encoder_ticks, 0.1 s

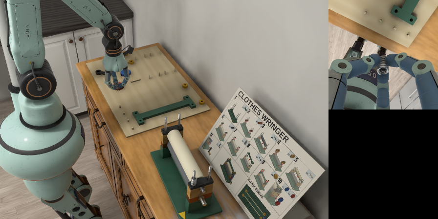R joints 1 -3 142 2 38 92, 278 1 199, 0 2 -100, -7 -100 -2, 10, tips 0 -13 146, 11 6 146, -12 7 146. Torso joints 322. Base. Camera -50 -1070 1061, 33 67 -67, 90 -44 1
2057,2010,3660,2069,2477,3093,10,0,-13,146,11,6,146,-12,7,146,322,0,0,2048

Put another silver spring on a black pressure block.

2189,2010,3620,2064,2523,2973,0,0,-3,141,-2,-1,139,1,-1,139,322,0,0,2048
